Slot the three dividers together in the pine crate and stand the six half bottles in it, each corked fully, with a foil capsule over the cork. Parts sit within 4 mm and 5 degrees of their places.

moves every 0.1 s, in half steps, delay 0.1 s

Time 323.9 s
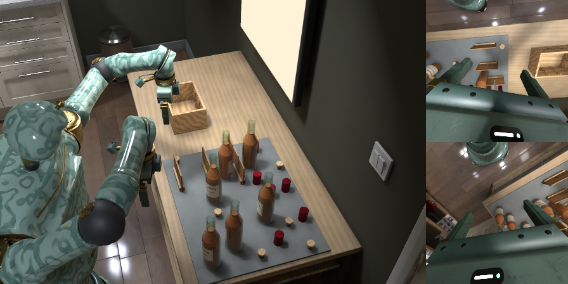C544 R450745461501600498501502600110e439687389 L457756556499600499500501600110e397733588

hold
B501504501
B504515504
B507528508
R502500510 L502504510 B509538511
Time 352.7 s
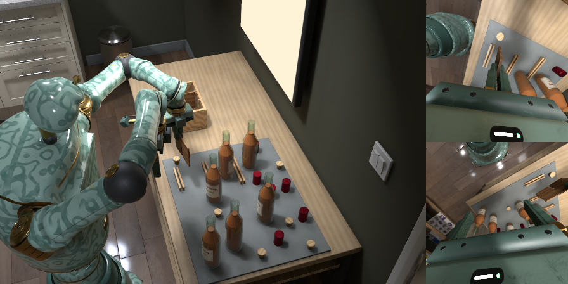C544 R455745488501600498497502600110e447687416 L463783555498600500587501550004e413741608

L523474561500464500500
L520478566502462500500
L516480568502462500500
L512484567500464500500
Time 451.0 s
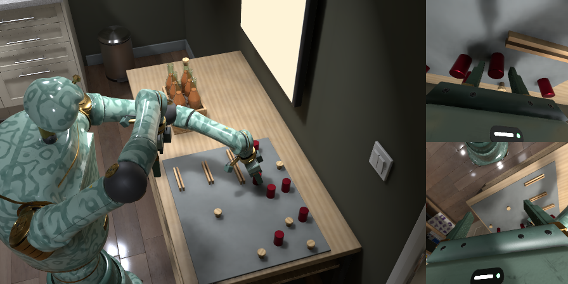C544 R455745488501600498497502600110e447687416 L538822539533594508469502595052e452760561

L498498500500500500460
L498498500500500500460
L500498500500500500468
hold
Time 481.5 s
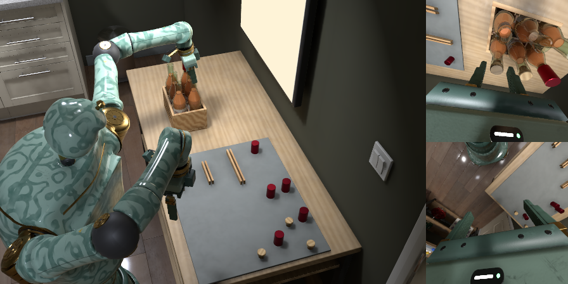C544 R473745449500600498522502597110e447687381 L476770626516599503469502595046e403717589

hold
L500490498
L501480496
L509472482
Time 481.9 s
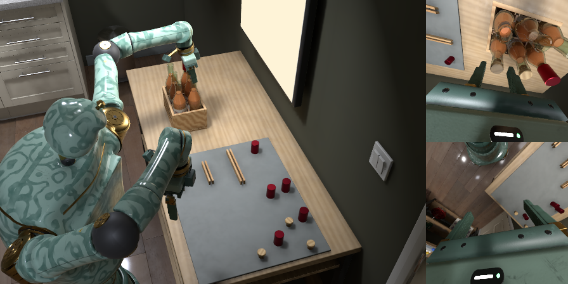C544 R473745449500600498522502597110e447687381 L477768626516599503469502595046e403716589

L520468464
L534472441
L549482422500500498500
L555496411
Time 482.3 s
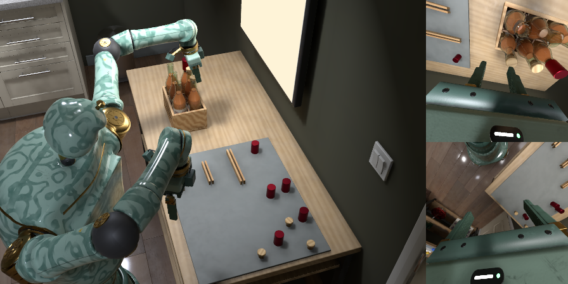C544 R473745449500600498522502597110e447687381 L482763616516599504469502595046e404713588

L555508409501502496500e525502504
L555514409e529508505
L553516411499500496500e536510506
L554520413499500496500
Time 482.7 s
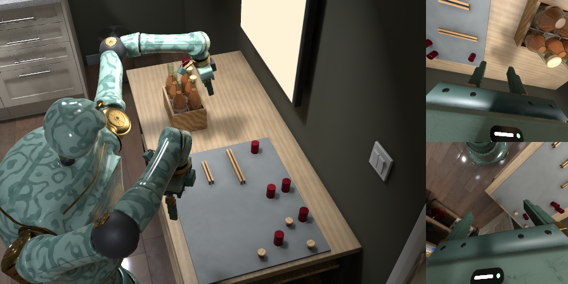C544 R473745449500600498522502597110e447687381 L494764597518598505470501595046e409712589

L557522409
L559526408501500496500
L557528411501500496500
L555530411499502494500
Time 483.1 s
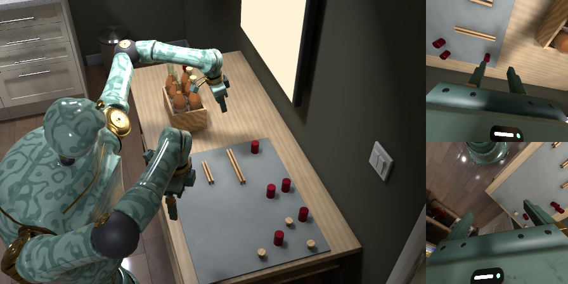C544 R473745449500600498522502597110e447687381 L507770578521598506469501595046e421716590

L554532415
L554534413501500496500
L553534411501500496500
L553534409501500494500
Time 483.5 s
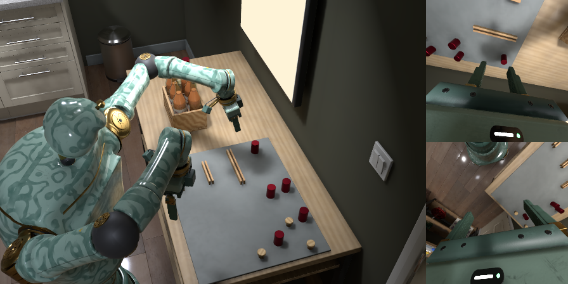C544 R473745449500600498522502597110e447687381 L518777559523597506470502595046e437730589

L553534411e582578457
L554536413501500496500
L554534415
L553536418501500496500
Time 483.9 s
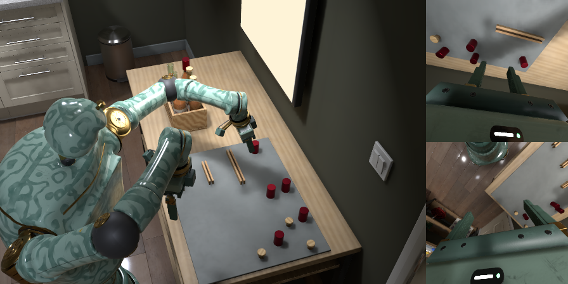C544 R473745449500600498522502597110e447687381 L530785540526596506470502595046e455747580

L553536418501500494500
L551538418
L548540416501502496500
L548542414501502496500
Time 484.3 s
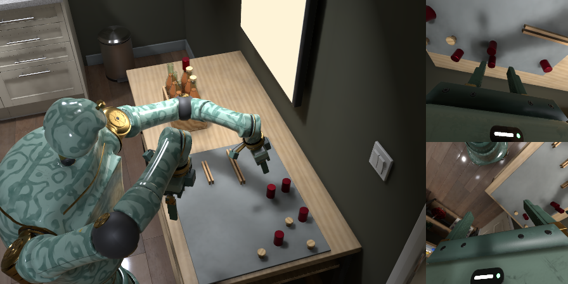C544 R473745449500600498522502597110e447687381 L542793522528596507470502595046e469757566

L548542414501500494500
L548546416
L549546422501502496500
L546548427501502496500
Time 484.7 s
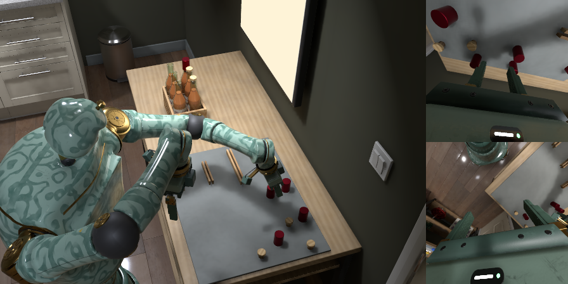C544 R473745449500600498522502597110e447687381 L552802504530595508470502595046e479764548

L545550431499500496500
L535550445499500496500
L524546461
L513540481
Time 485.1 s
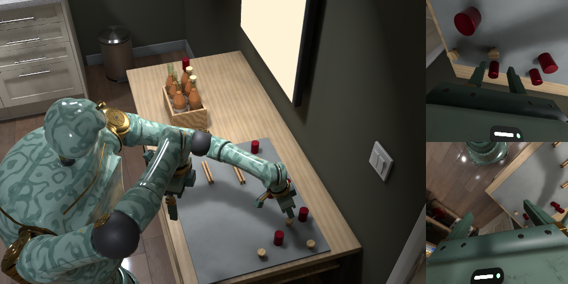C544 R473745449500600498522502597110e447687381 L561813490532595508470502595046e484767531

L503530495
L499520504
hold
hold
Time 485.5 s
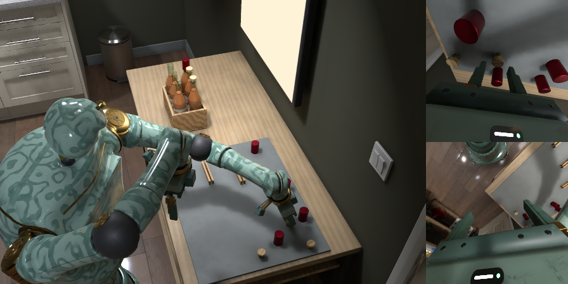C544 R473745449500600498522502597110e447687381 L562818488532594508470502595046e484769526

hold
L498510500
L498518500
L498520500500498500500
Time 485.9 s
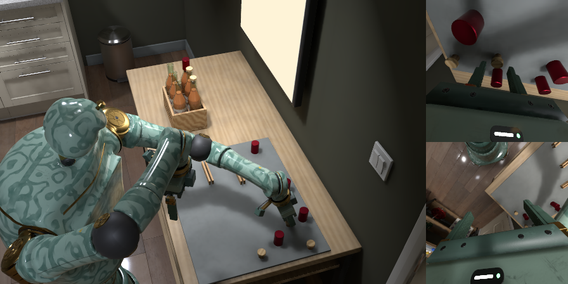C544 R473745449500600498522502597110e447687381 L562820488532594508470502595046e484770527

L500514500
L500508500
hold
hold
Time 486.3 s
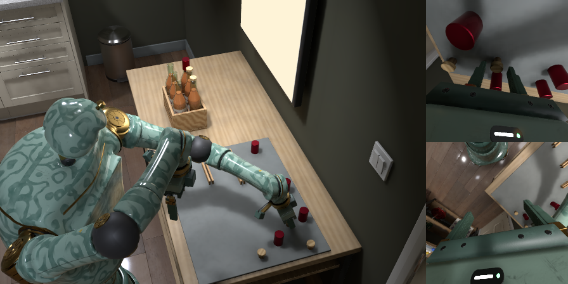C544 R473745449500600498522502597110e447687381 L562823488532594508469502595046e483771526

L498498500500500498460
L498498500500500500460
L498500500500500500460
L500500498500500500490
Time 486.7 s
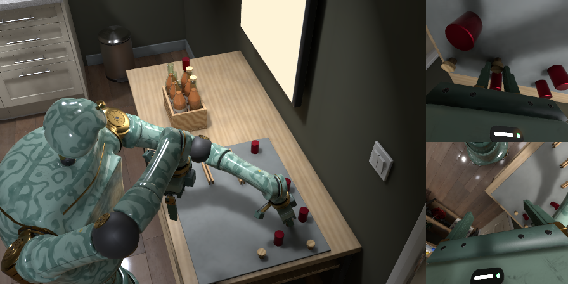C544 R473745449500600498522502597110e447687381 L562823488532594508469502595027e483771526

L500496500500500500490
L500484500500500500490
L500468500
L496446503
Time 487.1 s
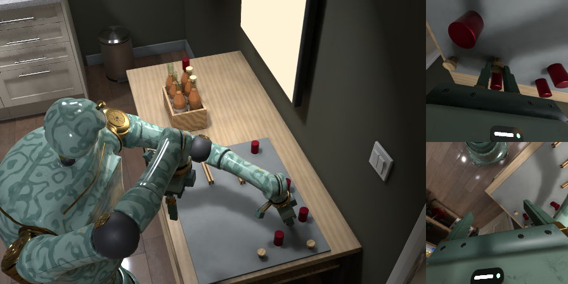C544 R473745449500600498522502597110e447687381 L562821488533594508469502595026e483771526

L491424506
L478410516
L466406528
L455412542
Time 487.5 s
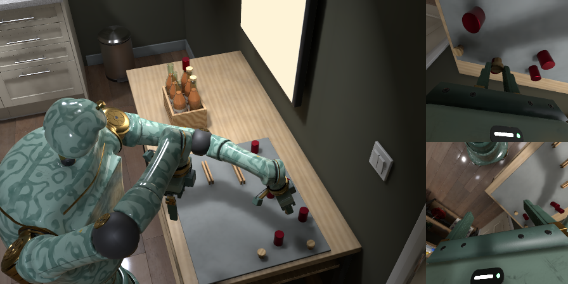C544 R473745449500600498522502597110e447687381 L559804490533594508470503595026e484767531

L449420554500500502500
L444430563
L439438570
L438448574
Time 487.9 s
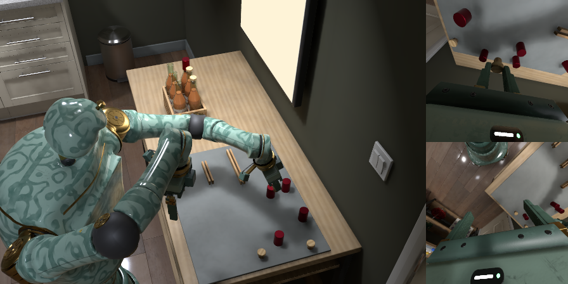C544 R473745449500600498522502597110e447687381 L547788502534594508470503595026e481762546

L438452576
L437456578
L433460583
L434466585
